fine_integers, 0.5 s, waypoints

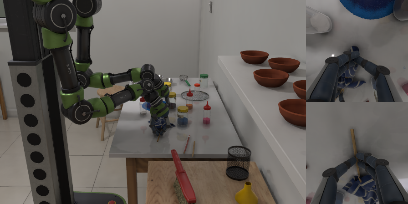R 434 37 17, 0 0 -100, -99 15 0, 0, tips 0 -10 145, 12 7 147, -12 8 146. L 431 242 36, 0 0 -100, 95 30 0, 0, tips 0 2 141, 12 -3 143, -12 -7 145. Base. Camera 507 -1347 728, -7 93 -37, 100 7 -1
43366,3691,1681,20490,-23810,35,5,0,-989,14522,1151,676,14674,-1152,777,14635,43091,24204,3562,18585,25316,-41,0,0,221,14104,1151,-256,14314,-1152,-702,14515,0,0,0

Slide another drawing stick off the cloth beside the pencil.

43149,2507,1513,20490,-23809,25,0,0,-778,14441,1151,517,14614,-1151,754,14655,43097,24202,3569,18585,25315,-42,0,0,-997,13462,1151,663,13874,-1151,774,13804,5,-13,2
